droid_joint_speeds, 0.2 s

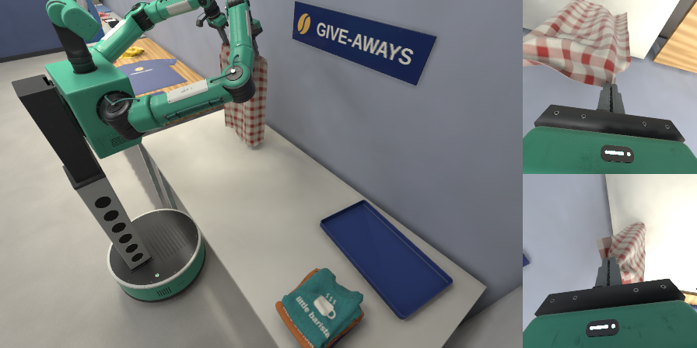R joints 108 36 -76 86 -95 102 -38, 682 -220 538, 37 -3 -93, -92 6 -38, 2. L joints 113 15 -86 74 90 -93 -122, 695 22 534, 38 -3 -93, 3 100 -2, 2. Torso joints 708. Base. Camera -102 -1144 950, 48 55 -69, 75 -66 0

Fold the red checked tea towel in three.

[0.00, 0.00, 0.00, 0.00, 0.00, 0.00, 0.00, 1.00, 0.00, 0.00, 0.00, 0.00, 0.00, 0.00, 0.00, 1.00, 0.000, 0.000, 0.000, 0.00]
